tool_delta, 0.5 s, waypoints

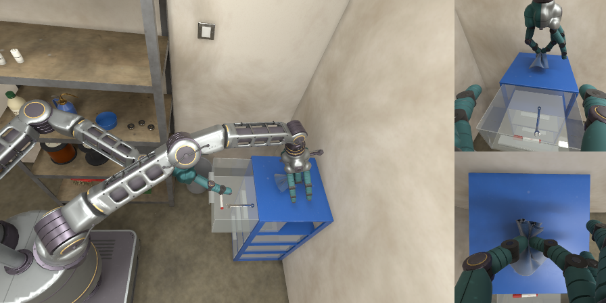R 484 1055 640, 34 94 0, 6 -2 -100, 0, tips 0 -19 231, 37 124 232, 0 10 232, -37 124 232. L 98 996 618, 94 27 21, 22 0 -98, 202, tips 0 119 232, 37 -164 206, 0 -117 235, -37 -164 206. Camera 2049, 10 81 58, 99 -13 0

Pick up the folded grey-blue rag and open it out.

R499500496500500500499t500511496i500500500m500486494r500501500 L500500499t500500500i500500500r500500500
